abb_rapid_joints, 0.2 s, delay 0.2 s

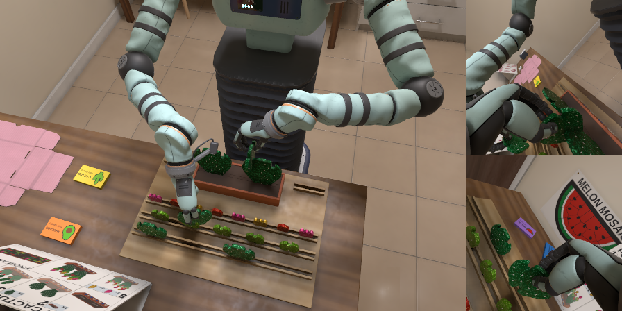R joints 55 23 -43 77 56 -80 54, 591 -52 165, 1 -1 -100, 94 33 1, 4, tips 13 31 104, 18 47 105, 3 48 105. L joints 51 44 -49 111 101 -74 -5, 403 42 209, 4 -6 -100, -3 100 -6, 12, tips 13 -27 104, 18 -51 105, 3 -52 105. Torso joints 322. Base. Camera 899 179 934, -53 -20 -83, -27 96 -6
T_ROB_R: MoveAbsJ [55.2,23.2,-43.5,77.5,55.7,-80.1,54.2], vmax, fine, tool0;
T_ROB_R: g_MoveTo 4.5;
T_ROB_R: Set_thumb [12.7,30.6,103.9];
T_ROB_R: Set_index [17.9,47.3,105.1];
T_ROB_R: Set_middle [3.4,48.0,104.9];
T_ROB_L: MoveAbsJ [50.9,44.1,-49.1,110.8,101.2,-74.3,-4.6], vmax, fine, tool0;
T_ROB_L: g_MoveTo 12.0;
T_ROB_L: Set_thumb [12.7,-27.2,103.9];
T_ROB_L: Set_index [17.9,-51.4,104.7];
T_ROB_L: Set_middle [3.5,-52.3,104.9];
Set_torso [321.6];
Set_base [0.0,0.0,0.0];

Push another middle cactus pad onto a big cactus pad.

T_ROB_R: MoveAbsJ [54.3,30.2,-41.9,89.3,72.9,-81.6,35.9], vmax, fine, tool0;
T_ROB_R: g_MoveTo 0.0;
T_ROB_R: Set_thumb [13.5,33.2,103.4];
T_ROB_R: Set_index [17.8,45.4,104.5];
T_ROB_R: Set_middle [3.4,46.9,104.4];
T_ROB_L: MoveAbsJ [52.5,48.2,-45.5,109.0,98.6,-74.3,6.3], vmax, fine, tool0;
T_ROB_L: g_MoveTo 20.6;
T_ROB_L: Set_thumb [12.7,-22.7,103.9];
T_ROB_L: Set_index [17.9,-56.1,104.7];
T_ROB_L: Set_middle [3.5,-55.9,104.9];
Set_base [0.1,0.0,0.0];
